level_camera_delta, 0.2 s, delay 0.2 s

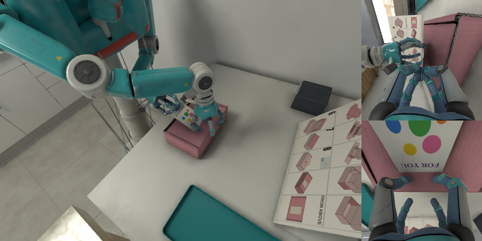R 49 514 398, 11 99 -8, 98 -9 19, 61, tips 0 -38 123, 37 0 123, 0 37 123, -37 0 123. L -68 484 470, 81 26 -52, -54 68 -50, 0, tips 0 7 119, 6 0 119, 0 -6 119, -7 0 119. Base. Camera 605, -8 76 64, 99 11 0

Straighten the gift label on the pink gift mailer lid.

R500500500500500500501t500500500i500500501m500499500r500500500 L504494498t500486490i475500478m500526478r526499477
